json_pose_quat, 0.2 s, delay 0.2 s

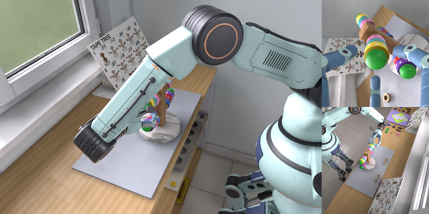R 440 147 220, 0 -95 -30, -11 30 -95, 63, tips 0 -39 147, 34 20 146, -34 20 147. Base. Camera 147 674 708, 31 -71 -63, -92 -40 -1
{"arm": {"position": [0.440, 0.147, 0.220], "rotation": [0.030, 0.043, -0.804, 0.592], "gripper": 0.063, "thumb": [0.000, -0.039, 0.147], "index": [0.034, 0.020, 0.146], "middle": [-0.034, 0.020, 0.147]}, "base": [0.000, 0.000, 0.000]}

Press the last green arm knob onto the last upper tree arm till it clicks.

{"arm": {"position": [0.440, 0.207, 0.256], "rotation": [0.027, 0.046, -0.846, 0.531], "index": [0.034, 0.020, 0.147], "middle": [-0.035, 0.020, 0.147]}}
